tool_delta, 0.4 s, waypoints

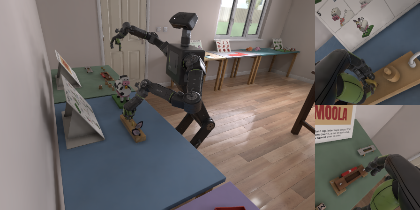R -356 319 1692, -8 100 5, -84 -9 53, 76, tips 15 1 124, 24 92 125, 6 92 125, -10 41 66, -22 39 60. L -135 586 957, 1 100 0, 86 -1 51, 2, tips 16 -38 123, 23 -57 125, 6 -53 124, -10 -40 59, -21 -40 53. Base. Camera 650, 3 46 89, 100 -6 0

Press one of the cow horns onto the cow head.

R500500500500500500499t500500500r500500500l500500500 L526506412502501500498t501487495i499510497m500503499r500499498l500499498 B500500500
